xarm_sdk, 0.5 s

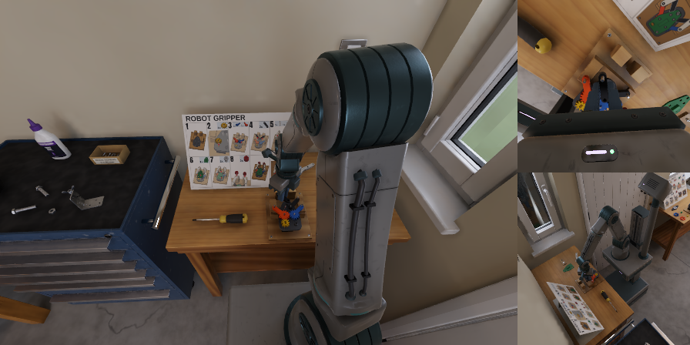R 437 40 96, 0 0 -100, 71 -70 0, 12. Base. Camera 3 147 683, 68 -3 -73, -5 -100 0
arm.set_servo_cartesian([436.9, 40.4, 96.1, -179.9, 0.0, 45.6])
arm.set_gripper_position(96)
base.move(0.0, 0.0, 0.0)

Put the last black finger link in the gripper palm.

arm.set_servo_cartesian([431.0, 46.5, 86.8, -179.8, 0.0, 44.7])
arm.set_gripper_position(0)
